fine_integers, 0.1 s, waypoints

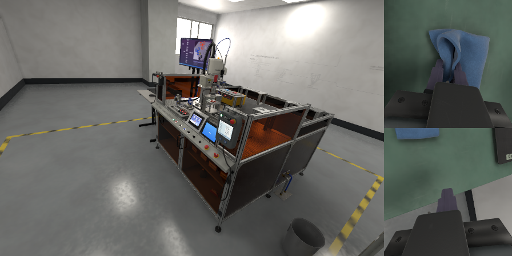R 636 -210 253, 42 29 -86, 91 -6 42, 0. L 633 31 123, 38 -18 -91, -4 -98 18, 22. Base. Camera -187 -1099 777, -73 53 -44, 54 83 10
63583,-21038,25284,20795,20831,7850,0,63261,3133,12290,29044,-92,5738,2157,0,0,0

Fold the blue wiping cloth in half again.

63584,-21004,25234,20885,20741,7822,0,63001,1969,11738,29242,-141,5598,620,12,-16,0
